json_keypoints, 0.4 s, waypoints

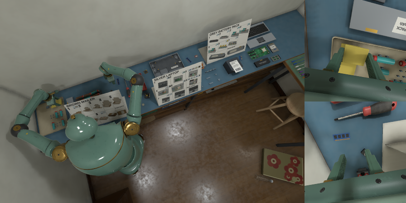R 559 -201 145, -1 -1 -100, -100 -1 1, 44. L 581 323 59, 0 -6 -100, -100 1 0, 50. Base. Camera -106 -341 1354, 29 -8 -95, -35 -94 -2
{"right": {"points": [559.5, -200.3, 264.9, 590.9, -200.7, 144.7, 526.7, -201.1, 145.1]}, "left": {"points": [580.7, 330.6, 178.5, 545.3, 323.4, 58.7, 615.7, 322.6, 58.7]}, "base": [0.0, 0.0, 0.000]}

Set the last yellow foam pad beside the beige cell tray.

{"right": {"points": [559.5, -200.3, 265.4, 590.9, -200.7, 145.2, 526.7, -201.1, 145.6]}, "left": {"points": [590.1, 400.8, 177.8, 556.2, 399.2, 57.9, 623.2, 398.7, 57.7]}}
